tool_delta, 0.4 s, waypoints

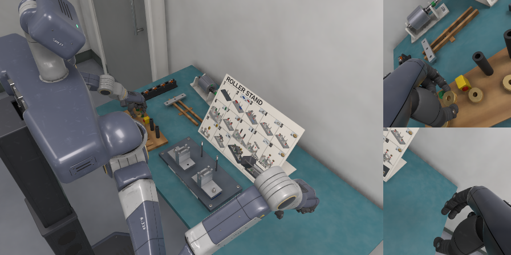R 246 763 458, 0 100 -1, 80 1 60, 41, tips 15 19 124, 23 74 126, 6 75 125, -10 40 66, -22 39 60. L -245 1070 1136, 0 100 0, -84 0 -54, 12, tips 15 -29 124, 15 -67 125, 7 -44 66, -10 -42 59, -21 -40 54. Base. Camera 1130, 0 71 70, 100 0 0

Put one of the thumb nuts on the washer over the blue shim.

R500500500500500500499t500500501i500500500m500500500l500500500 L546495433500500507488t500496499i500504499m500500500r500500500l501500500 B500500500
